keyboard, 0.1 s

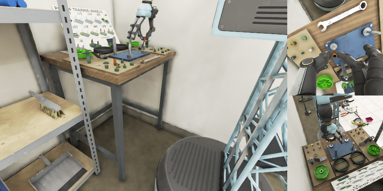R 8 96 946, -5 100 -3, -85 -6 -52, 9, tips 0 -19 175, 30 94 176, 0 13 178, -30 95 177. Base. Camera 1012, 2 49 87, 100 -3 0

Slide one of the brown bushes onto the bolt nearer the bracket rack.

> f3 x9
